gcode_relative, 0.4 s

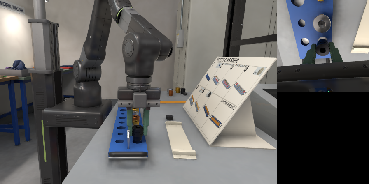R 356 -469 57, 0 0 -100, 99 16 0, 31. Base. Camera 380 -954 264, -5 98 -20, 100 6 2

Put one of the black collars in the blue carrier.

G91 G1 X0.5 Y2.2 Z-1.8 A0.0 B0.0 C0.0 S21.4
